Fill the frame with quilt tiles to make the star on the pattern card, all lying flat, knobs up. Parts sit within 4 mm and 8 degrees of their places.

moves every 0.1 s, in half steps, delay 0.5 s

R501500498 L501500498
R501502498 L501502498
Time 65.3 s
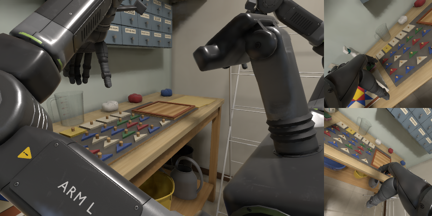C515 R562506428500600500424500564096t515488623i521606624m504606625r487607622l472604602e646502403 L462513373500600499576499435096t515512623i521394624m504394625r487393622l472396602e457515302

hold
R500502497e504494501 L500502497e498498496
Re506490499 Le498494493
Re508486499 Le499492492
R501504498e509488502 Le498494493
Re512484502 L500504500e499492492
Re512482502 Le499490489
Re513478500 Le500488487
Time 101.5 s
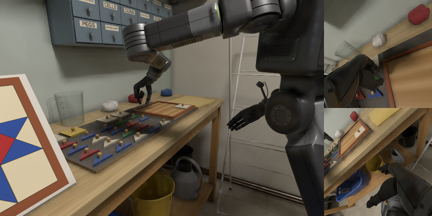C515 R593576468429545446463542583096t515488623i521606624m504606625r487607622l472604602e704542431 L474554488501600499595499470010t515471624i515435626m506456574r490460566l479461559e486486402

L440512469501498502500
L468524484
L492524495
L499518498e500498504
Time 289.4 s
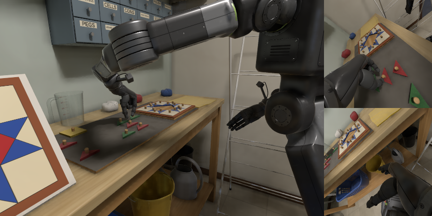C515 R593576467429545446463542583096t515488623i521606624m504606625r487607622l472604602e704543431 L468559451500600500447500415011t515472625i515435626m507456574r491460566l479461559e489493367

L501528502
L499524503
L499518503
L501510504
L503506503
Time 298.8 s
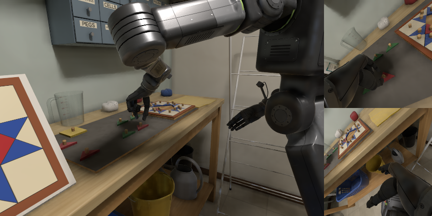C515 R593576467429545446463542583096t515488623i521606624m504606625r487607622l472604602e704542431 L481559443500600500585500447011t515472625i515435625m507456574r490460566l479461560e492488355

L501528502
L503526501
L501518502
L501512502
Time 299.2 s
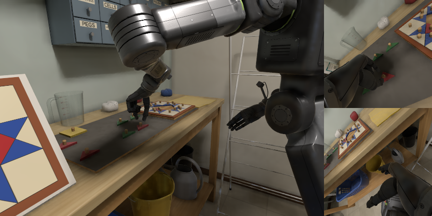C515 R593576467429545446463542583096t515488623i521606624m504606625r487607622l472604602e704542431 L481560444500600500585500447011t515472625i515435625m507456574r490460566l479461560e492490355

L501506502
hold
hold
Lt500497500i500502500
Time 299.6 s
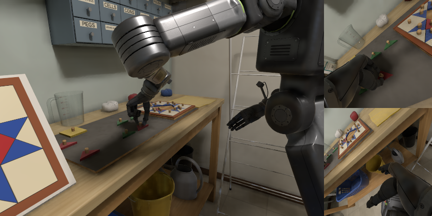C515 R593576467429545446463542583096t515488623i521606624m504606625r487607622l472604602e704542431 L481565444500600499585500447011t515472625i515435625m507456574r490460566l479461560e494495355

Lt500494500i500504500
Li500504500
Lt500495500i500504500
Lt500495500i500504500
Lt500495500i501505500
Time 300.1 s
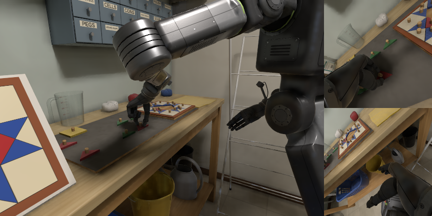C515 R593576467429545446463542583096t515488623i521606624m504606625r487607622l472604602e704542431 L481566444500600500585500447010t515471625i515435625m507456574r490460566l479461560e494495355

Lt500498499i500502499
Lt501496498i501504498m500500498r500500498l500500498
Lm500500497r500500497
Lt501494498i501505499m500500497r500500497l501500497
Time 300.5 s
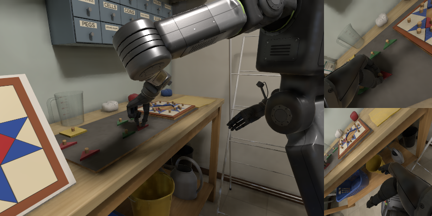C515 R593576467429545446463542583096t515488623i521606624m504606625r487607622l472604602e704542431 L481566444500600500585500447002t515465625i515440626m507456574r490460566l479461560e494495355

Lt500494499m500500497r500500497
hold
L501494502m500500498r500499498l500499499
L501480502
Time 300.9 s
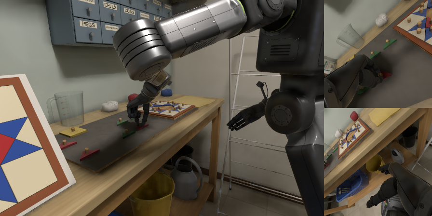C515 R593576467429545446463542583096t515488623i521606624m504606625r487607622l472604602e704542431 L481566444500600500585500447001t515464624i516441625m507456572r490460564l478461558e494495355

L503460503500502500500
L507444508500506500500
L515446529498516501500
L526468559498534501500
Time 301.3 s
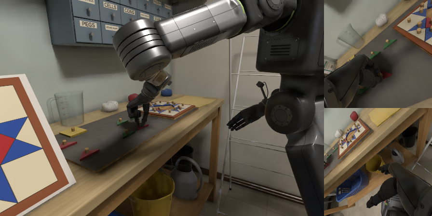C515 R593576467429545446463542583096t515488623i521606624m504606625r487607622l472604602e704542431 L481565444500600500585500447000t515463625i516441625m507456569r490460562l479461556e494495355

L539488590499552498500
L548496614499568498500
L556498629500576500500
L558500634503578501500
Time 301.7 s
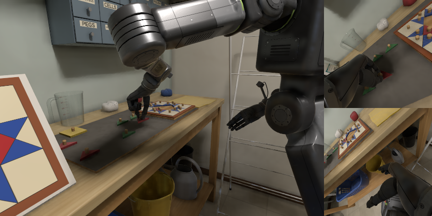C515 R593576467429545446463542583096t515488623i521606624m504606625r487607622l472604602e704542431 L482555446500600499582500443000t515463625i516441625m507456569r490459561l479460555e491488356

L558502634502578499500
L556504635502580499500
L554504636502578499500
L557504637502578499500
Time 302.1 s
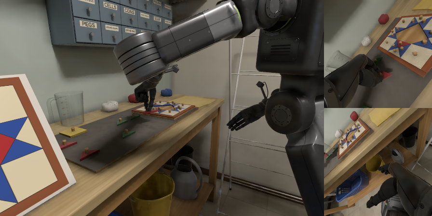C515 R593576467429545446463542583096t515488623i521606624m504606625r487607622l472604602e704543431 L491554467500600498550498413000t515463625i516441625m507456569r490459561l479460555e493504368

L556502629502574499500
L548504614502566499500
L536512587502550499500
L521526550503530501500
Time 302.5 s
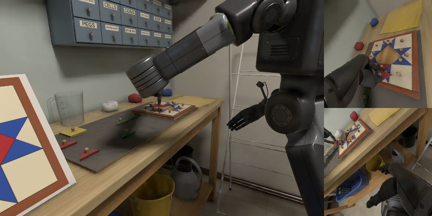C515 R593576467429545446463542583096t515488623i521606624m504606625r487607622l472604602e704543431 L502554494499600499497499400000t515463625i516441625m507456569r490459561l479460555e495513394

L508534521501514502500t501495499l500500499
L502530506
L501518502
hold
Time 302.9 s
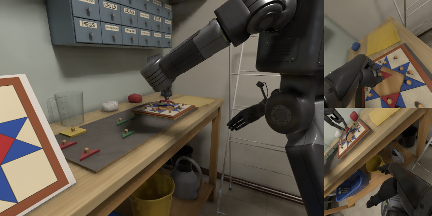C515 R593576468429545446463542583096t515488623i521606624m504606625r487607622l472604602e704542431 L512554518500600499452499412000t515463625i516441625m507456569r490459561l479460555e503512422

hold
hold
L500504500
L502506499
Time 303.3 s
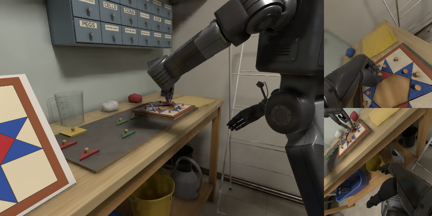C515 R593576468429545446463542583096t515488623i521606624m504606625r487607622l472604602e704542431 L513560520499600499447499415000t515464625i516441625m507456569r490459561l478460555e506513426

L502510499
L502514499
L500514500
L503510503
L504506505
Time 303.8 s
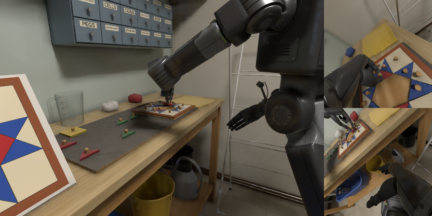C515 R593576468429545446463542583096t515488623i521606624m504606625r487607622l472604602e704542431 L513560520499600500447499415000t515464625i516441625m507456569r490459561l478460555e507513426

L505506507
hold
L503504503t501496499i500504499
Lt500499500i500501500
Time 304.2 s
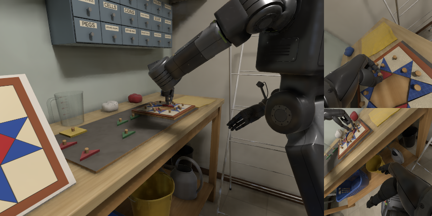C515 R593576468429545446463542583096t515488623i521606624m504606625r487607622l472604602e704542431 L513563521499600500447499415000t515464625i516441625m507456569r490459561l478460555e507514426

Lt500501500i500499500
L500502500t500501500i500498500
Lt500502500i500498500
Lt500502500i500497500
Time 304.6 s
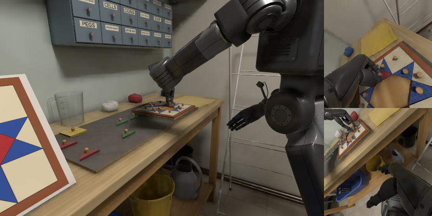C515 R593576468429545446463542583096t515488623i521606624m504606625r487607622l472604602e704542431 L514563522499600500447499415000t515464625i516441625m507456569r490459561l478460555e508514427

Lt500507500i499493500m500500501r500500501l500500501
Lt500506499i499492500m500500502r500500502l500500502
Lt500504499i499493500r500500503
Lm499500502l500500502
Lm499500502r500500502
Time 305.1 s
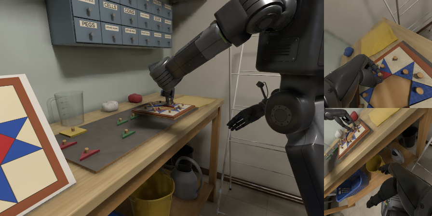C515 R593576468429545446463542583096t515488623i521606624m504606625r487607622l472604602e704542431 L514563522499600500447499415004t515466625i516439625m507456569r490459561l478460555e508514427

Li499500500m500500502r500500502l500500502
Li500503500m500500502r500500502
L500500500m500500502l501500501
L500498500i500503500l501501501
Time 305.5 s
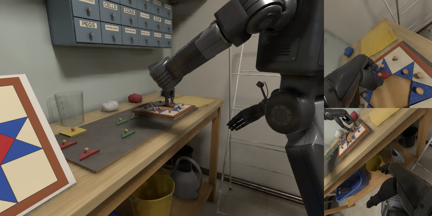C515 R593576468429545446463542583096t515488623i521606624m504606625r487607622l472604602e704542431 L514563522499600500447499415013t515472624i515431625m506456571r490459564l478460557e508514427

L500496500
L500496500i500502500
hold
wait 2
L502490499
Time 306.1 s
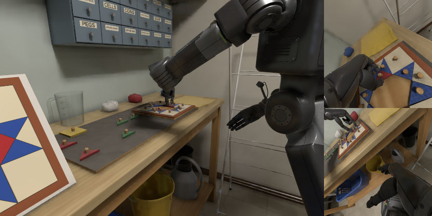C515 R593576468429545446463542583096t515488623i521606624m504606625r487607622l472604602e704542431 L514563522499600500447499415012t515472624i515433625m506456574r490459566l479461559e508514427

L502480499
L498466494500496500500
L493462486500490500500
L472470464500472500500
L451490437500454500500
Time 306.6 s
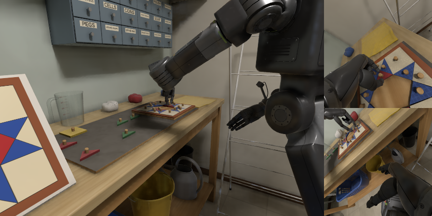C515 R593576468429545446463542583096t515488623i521606624m504606625r487607622l472604602e704542431 L514562522499600500447499415011t515472624i515435625m506456574r490459566l479461559e508513427

L431500410500436500500
L421504395500426500500
L417502390501420497500
L417500390501418497500
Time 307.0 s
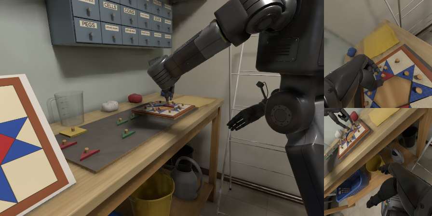C515 R593576468429544446463542583096t515488623i521606624m504606625r487607622l472604602e704542431 L513555520499600500452499412011t515472624i515435625m506456574r490459566l479461559e504512422

L418500392500416500500
L416502394498416501500
L416502394497416499500
L416502394497418499500
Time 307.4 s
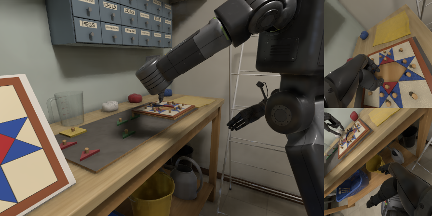C515 R593576468429544446463542583096t515488623i521606624m504606625r487607622l472604602e704542431 L498555501499600500496499400011t515472624i515435625m506456574r490459566l479461559e496513397

L413500391498416501500
L411498390498416501500
L411500390499416498500
L409504391499414498500e495470470
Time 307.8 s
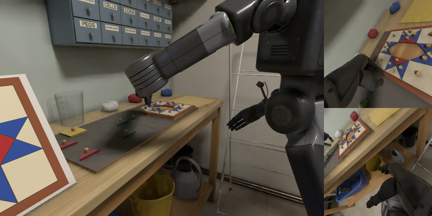C515 R593576467429545446463542583096t515488623i521606624m504606625r487607622l472604602e704542431 L481554479499600500552500415011t515472624i515435625m506456574r490459566l479461559e493508377

L411508392497416499500
L411508392497416499500
L414508389497414499500
L419508389497414499500
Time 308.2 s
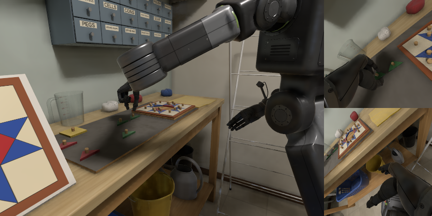C515 R593576467429545446463542583096t515488623i521606624m504606625r487607622l472604602e704542431 L464554457500600500591500458011t515472624i515435625m506456574r490459566l479461559e492501366

L419508389497416499500
L419506391497418499500
L425506400497424499500
L437508415499434498500
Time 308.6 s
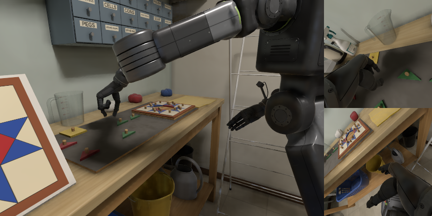C515 R593576467429545446463542583096t515488623i521606624m504606625r487607622l472604602e704543431 L446554435500600501599499515011t515472624i515435625m506456574r490459566l479461559e492498362

L460520442499454498500
L482528468497476499500
L498530488497490499500
L501522497
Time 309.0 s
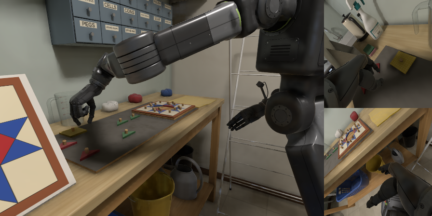C515 R593576467429545446463542583096t515488623i521606624m504606625r487607622l472604602e704543431 L428554413500600500575500567011t515472624i515435625m506456574r490459566l479461559e492500365

hold
L503506503
hold
hold
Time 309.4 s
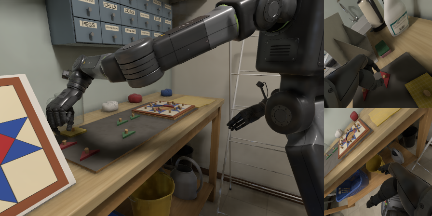C515 R593576467429545446463542583096t515488623i521606624m504606625r487607622l472604602e704543431 L420558402501600500554500584011t515472624i515435625m506456574r490459566l479461559e492502369

hold
hold
hold
L501500504
hold
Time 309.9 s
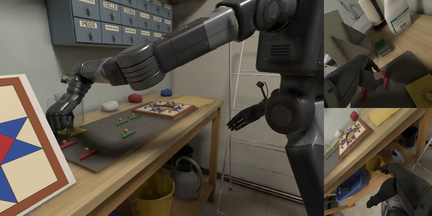C515 R593576467429545446463542583096t515488623i521606624m504606625r487607622l472604602e704543431 L421560402501600500553500585011t515472624i515435625m506456574r490459566l479461559e492503370

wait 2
L503512501
L503522501
L501526502
L501524502
L503518501
L502512499
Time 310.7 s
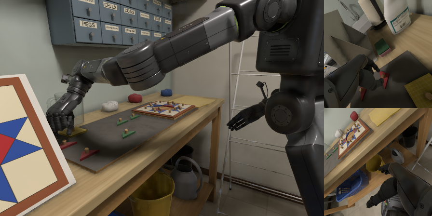C515 R593576467429545446463542583096t515488623i521606624m504606625r487607622l472604602e704543431 L421561402501600500553500585011t515472624i515435625m506456574r490459566l479461559e492504370

hold
hold
hold
Lt500496500i500505500
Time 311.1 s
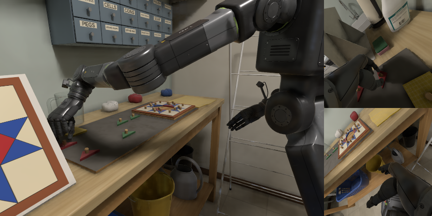C515 R593576467429545446463542583096t515488623i521606624m504606625r487607622l472604602e704543431 L421565402501600500553500585011t515472624i515435625m506456574r490459566l479461559e493506372

hold
Lt500496500i500506500
Lt500496500i501506500
Lt500496500i501506500
Lt500496500i501506500
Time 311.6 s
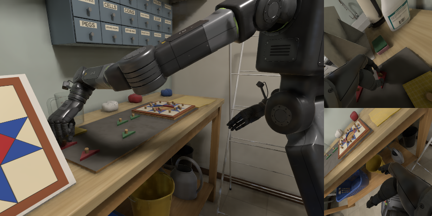C515 R593576467429545446463542583096t515488623i521606624m504606625r487607622l472604602e704543431 L421566402501600500553500585010t515471624i515436626m506456574r490459566l479461559e493506372

Lt501497499i501504498
L501502502t501496499i501505498m500500497r500500497l500500498
Li500503498
Lm500500497r500500497l501500497
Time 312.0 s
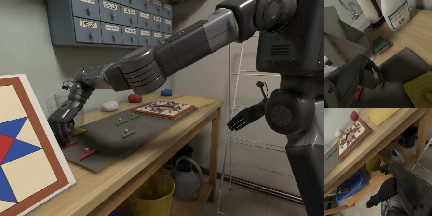C515 R593576467429545446463542583096t515488623i521606624m504606625r487607622l472604602e704543431 L421566402501600500553500585003t515467625i516442626m506456574r490459566l479461559e493506372

Lm500500497r500500497
L501498502
L501486502t500497499m500500498r500499498l500499499e495486493
L501468504
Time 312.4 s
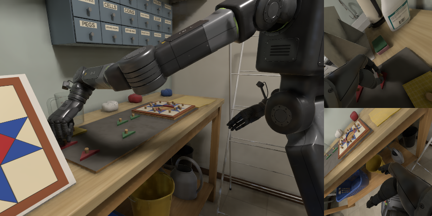C515 R593576467429545446463542583096t515488623i521606624m504606625r487607622l472604602e704543431 L421566402501600500553500585002t515467625i516443626m506456572r490460564l479461558e493506372

L504448505500504500500
L513440512500512500500
L531456533500530500500
L556482558500550500500
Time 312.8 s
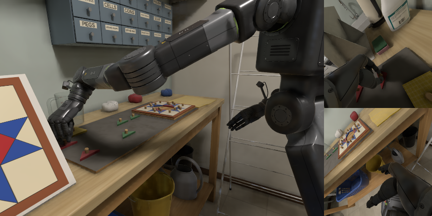C515 R593576467429545446463542583096t515488623i521606624m504606625r487607622l472604602e704543431 L421565402501600500553500585002t515466625i516443625m506456569r490459561l479461556e493505372

L578496584500570500500
L593496602502584499500
L601500606501590497500e499468473
L602504603499592498500
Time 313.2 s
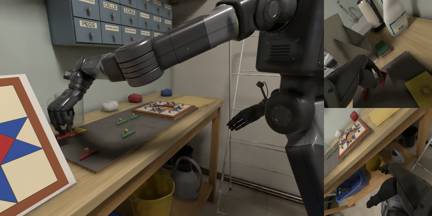C515 R593576467429545446463542583096t515488623i521606624m504606625r487607622l472604602e704543431 L423555405500600500561500579002t515466624i516443625m506456569r490459561l479460555e491500366

L602504603500592500500
L602502603502594499500
L603502601501592497500
L601504601501592497500
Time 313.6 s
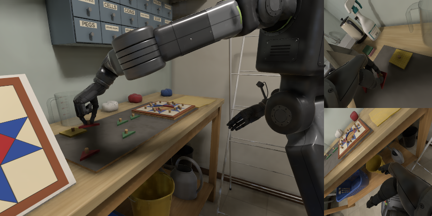C515 R593576467429545446463542583096t515488623i521606624m504606625r487607622l472604602e704543431 L441554424500600499594500535002t515467624i516443625m506456569r490459561l479460555e492495359

L601504606502594499500
L596502605502592499500
L597502607502592499500
L598502609502592499500
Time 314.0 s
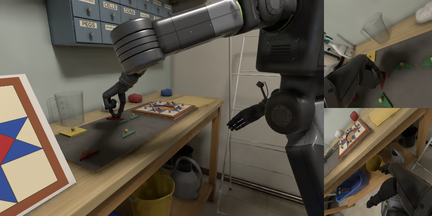C515 R593576467429545446463542583096t515488623i521606624m504606625r487607622l472604602e704543431 L462554444500600498596499472002t515466624i516443625m506456569r490459561l479460555e492494359

L596502610502592499500
L594500610502594499500
L594498610502594499500
L595498608502592499500
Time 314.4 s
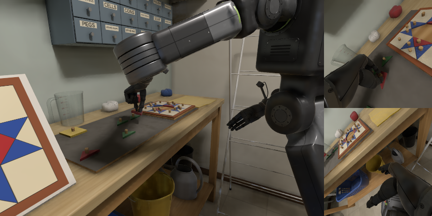C515 R593576467429545446463542583096t515488623i521606624m504606625r487607622l472604602e704543431 L482555464500600498559499419002t515466624i516443625m506456569r490459561l479460555e492502367

L587498598502582499500
L576502585502570499500
L551514558502548499500
L528526530502526499500
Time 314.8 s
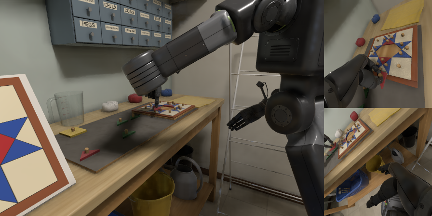C515 R593576467429545446463542583096t515488623i521606624m504606625r487607622l472604602e704543431 L501555486499600498497498400002t515466624i516443625m506456569r490459561l479460555e494510385

L510530509502510499500
L505522502
L500514500
hold
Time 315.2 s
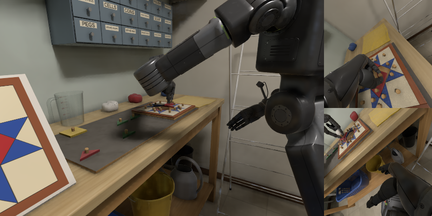C515 R593576468429545446463542583096t515488623i521606624m504606625r487607622l472604602e704543431 L516556503499600499450499413002t515466624i516443625m506456569r490459561l479460555e499514407

hold
hold
hold
hold
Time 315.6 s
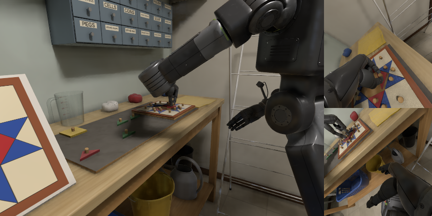C515 R593576468429545446463542583096t515488623i521606624m504606625r487607622l472604602e704543431 L518560504499600500447500416002t515467624i516443625m506456569r490459561l479460555e500516408

L499500498
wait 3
L499504503500498500500
L499506503
L499512503500498500500
L500514500
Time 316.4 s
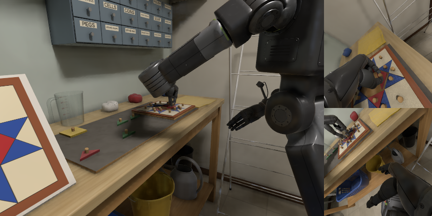C515 R593576468429545446463542583096t515488623i521606624m504606625r487607622l472604602e704543431 L517560504499600500447500415002t515467624i516443625m506456569r490459561l479460555e500516408

L500514500t500496498
L502510499
L504506499
L508504497
L508504497
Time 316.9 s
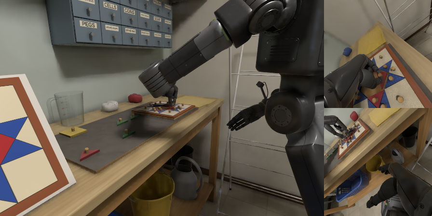C515 R593576468429545446463542583096t515488623i521606624m504606625r487607622l472604602e704543431 L517561504499600500448500415002t515467624i516443625m506456569r490459561l479460555e501516408

L505506496t500497500i500502500
Lt500499500i500501500
Lt500501500i500499500
Lt500502500
